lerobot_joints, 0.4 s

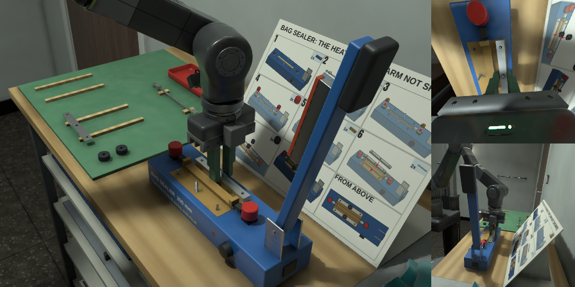R joints -76 51 69 -1 60 72, 268 560 75, 1 0 -100, -8 100 0, 18. Torso joints 472. Base. Camera 816 198 571, -70 45 -55, 53 85 1
{"j1.pos": -76.1, "j2.pos": 51.1, "j3.pos": 68.7, "j4.pos": -0.7, "j5.pos": 60.1, "j6.pos": 71.7, "grip.pos": 17, "t1.pos": 472.1, "forward.pos": 0.0, "left.pos": 0.0, "turn_left.pos": 0.0}

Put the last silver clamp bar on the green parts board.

{"j1.pos": -76.0, "j2.pos": 51.3, "j3.pos": 68.8, "j4.pos": -0.4, "j5.pos": 59.7, "j6.pos": 71.4, "grip.pos": 12, "t1.pos": 472.0, "forward.pos": 0.0, "left.pos": 0.0, "turn_left.pos": 0.0}
